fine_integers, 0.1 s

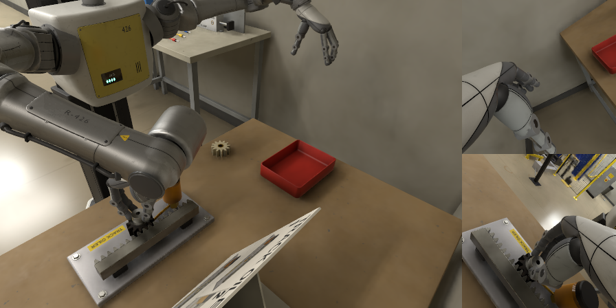R 578 -328 79, 1 1 -100, -97 -24 -1, 18, tips 16 33 134, 25 67 134, 6 68 135, -11 46 61. L 608 364 211, 0 0 -100, -100 0 0, 104, tips 9 10 133, 25 -112 135, 7 -113 135, -11 -113 131. Base. Camera 967 -545 542, -47 64 -61, 80 60 1
57809,-32781,7873,-24630,19307,0,1808,1572,3317,13386,2520,6678,13448,644,6813,13493,-1082,4559,6100,60779,36396,21118,22212,-22207,-44,10370,877,990,13310,2490,-11247,13484,650,-11254,13531,-1137,-11320,13130,0,0,0

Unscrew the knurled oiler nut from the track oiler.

57712,-32683,8068,-28888,12336,-40,275,1772,6117,12287,2335,5575,13056,581,5465,12894,-1081,4634,6062,60736,36456,21100,22213,-22212,-17,10370,877,989,13310,2492,-11247,13484,650,-11254,13531,-1137,-11320,13130,13,-3,3
